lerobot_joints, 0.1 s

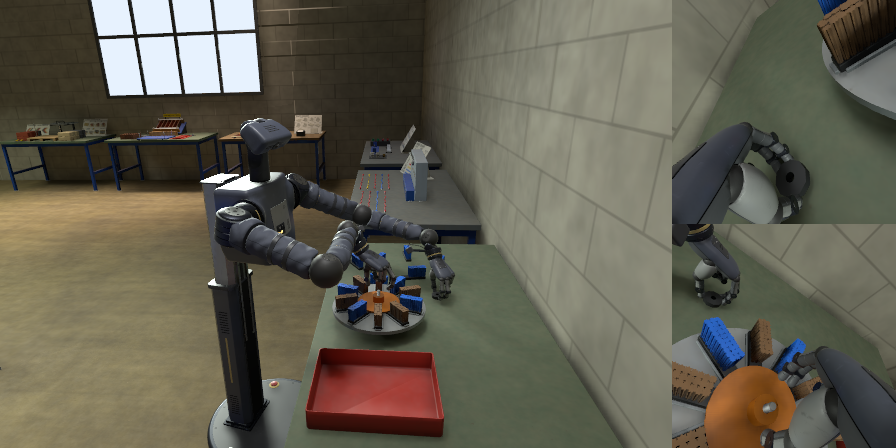R joints 76 13 -91 113 -141 97 -83, 458 42 946, 0 0 -100, 100 0 0, 59, tips 15 10 124, 23 84 126, 6 84 125, -10 40 66, -21 39 60. L joints 54 38 -59 62 86 -52 -40, 650 250 826, 0 0 -100, -66 75 0, 32, tips 14 -22 124, 25 -71 126, 6 -67 125, -10 -43 56, -22 -42 51. Torso joints 719. Base. Camera 761 -1270 1645, -31 89 -33, 95 32 -3
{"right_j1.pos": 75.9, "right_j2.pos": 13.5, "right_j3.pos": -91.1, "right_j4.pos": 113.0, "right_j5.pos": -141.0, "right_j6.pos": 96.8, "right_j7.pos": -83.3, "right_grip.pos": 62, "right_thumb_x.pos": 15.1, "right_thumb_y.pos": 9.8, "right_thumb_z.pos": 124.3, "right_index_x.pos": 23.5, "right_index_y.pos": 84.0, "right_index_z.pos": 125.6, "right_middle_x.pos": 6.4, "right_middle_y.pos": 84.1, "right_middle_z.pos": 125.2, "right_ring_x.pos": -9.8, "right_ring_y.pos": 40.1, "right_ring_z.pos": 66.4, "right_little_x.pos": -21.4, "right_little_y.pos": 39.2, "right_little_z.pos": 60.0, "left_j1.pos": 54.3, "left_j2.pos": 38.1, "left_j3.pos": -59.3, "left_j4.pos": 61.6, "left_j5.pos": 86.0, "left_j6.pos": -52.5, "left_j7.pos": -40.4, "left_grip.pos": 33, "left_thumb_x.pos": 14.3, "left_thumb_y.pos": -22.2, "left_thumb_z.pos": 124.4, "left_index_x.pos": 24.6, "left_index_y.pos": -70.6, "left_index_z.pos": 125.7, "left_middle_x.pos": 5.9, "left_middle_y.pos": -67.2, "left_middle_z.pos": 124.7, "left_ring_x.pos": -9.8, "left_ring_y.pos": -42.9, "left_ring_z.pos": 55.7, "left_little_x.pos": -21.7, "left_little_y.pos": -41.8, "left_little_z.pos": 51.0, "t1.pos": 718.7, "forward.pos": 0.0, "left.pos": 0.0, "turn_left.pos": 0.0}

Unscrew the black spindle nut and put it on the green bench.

{"right_j1.pos": 75.9, "right_j2.pos": 13.6, "right_j3.pos": -91.1, "right_j4.pos": 113.0, "right_j5.pos": -141.0, "right_j6.pos": 96.7, "right_j7.pos": -83.3, "right_grip.pos": 62, "right_thumb_x.pos": 15.2, "right_thumb_y.pos": 9.5, "right_thumb_z.pos": 124.3, "right_index_x.pos": 23.4, "right_index_y.pos": 84.2, "right_index_z.pos": 125.6, "right_middle_x.pos": 6.4, "right_middle_y.pos": 84.2, "right_middle_z.pos": 125.1, "right_ring_x.pos": -9.9, "right_ring_y.pos": 40.1, "right_ring_z.pos": 65.8, "right_little_x.pos": -21.5, "right_little_y.pos": 39.2, "right_little_z.pos": 59.1, "left_j1.pos": 53.6, "left_j2.pos": 37.5, "left_j3.pos": -59.1, "left_j4.pos": 60.7, "left_j5.pos": 86.0, "left_j6.pos": -51.7, "left_j7.pos": -41.3, "left_grip.pos": 18, "left_thumb_x.pos": 18.2, "left_thumb_y.pos": -57.3, "left_thumb_z.pos": 111.3, "left_index_x.pos": 21.6, "left_index_y.pos": -49.7, "left_index_z.pos": 119.6, "left_middle_x.pos": 5.5, "left_middle_y.pos": -52.1, "left_middle_z.pos": 118.6, "left_ring_x.pos": -10.0, "left_ring_y.pos": -42.7, "left_ring_z.pos": 55.7, "left_little_x.pos": -21.1, "left_little_y.pos": -40.9, "left_little_z.pos": 51.7, "t1.pos": 718.8, "forward.pos": 0.0, "left.pos": 0.0, "turn_left.pos": 0.0}
